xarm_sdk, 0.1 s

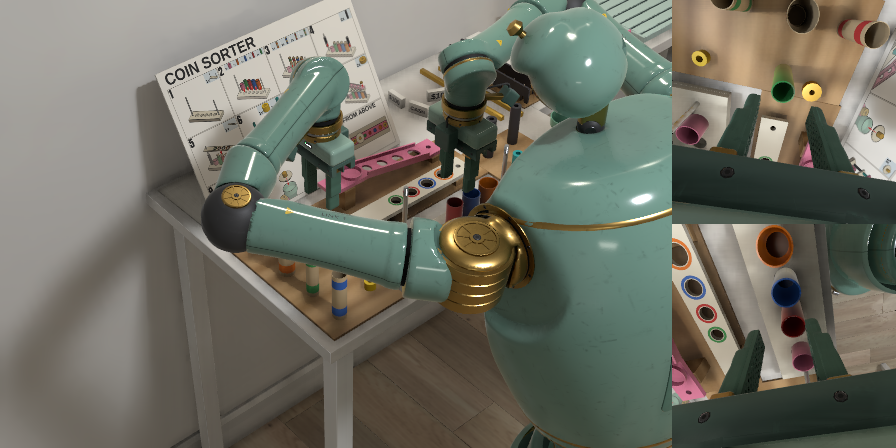R 380 -7 124, 0 0 -100, -100 0 0, 40. L 490 190 124, 0 0 -100, 100 0 0, 44. Base. Camera -605 1068 1241, 59 -49 -64, -64 -77 0
right.set_servo_cartesian([379.5, -6.8, 123.9, 180.0, 0.1, -89.9])
right.set_gripper_position(308)
left.set_servo_cartesian([489.9, 189.8, 124.2, -180.0, 0.1, 90.0])
left.set_gripper_position(342)
base.move(0.0, 0.0, 0.0)

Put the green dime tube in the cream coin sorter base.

right.set_servo_cartesian([401.0, -32.2, 133.8, 179.9, 0.1, -90.0])
left.set_servo_cartesian([489.9, 189.3, 124.2, -180.0, 0.1, 90.0])
base.move(0.0, 0.1, 0.0)
